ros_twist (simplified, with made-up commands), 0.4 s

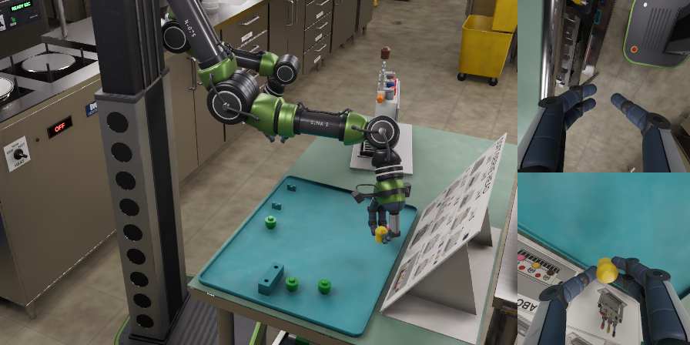R 612 -298 969, -2 3 -100, -48 88 4, 14, tips 0 -14 144, 12 19 146, -12 15 146. L 250 227 910, 19 1 -98, -98 -4 -19, 20, tips 0 19 145, 12 -18 147, -12 -18 147. Base. Camera 594 -1400 1772, -21 83 -51, 97 24 0

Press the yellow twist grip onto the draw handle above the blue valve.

right_twist: {linear: {x: -0.015, y: 0.189, z: 0.128}, angular: {x: 0.02, y: 0.00, z: 0.26}}
right_gripper: {position: 0.000}
right_thumb: {thumb_x: 0.000, thumb_y: 0.000, thumb_z: 0.000}
right_index: {index_x: 0.000, index_y: 0.000, index_z: 0.000}
right_middle: {middle_x: 0.000, middle_y: 0.000, middle_z: 0.000}
left_twist: {linear: {x: 0.000, y: 0.000, z: 0.000}, angular: {x: 0.00, y: 0.00, z: 0.00}}
left_gripper: {position: 0.021}
left_thumb: {thumb_x: 0.000, thumb_y: 0.000, thumb_z: 0.000}
left_index: {index_x: 0.000, index_y: 0.000, index_z: 0.000}
left_middle: {middle_x: 0.000, middle_y: 0.000, middle_z: 0.000}
cmd_vel: {linear: {x: 0.000, y: 0.000}, angular: {z: 0.000}}
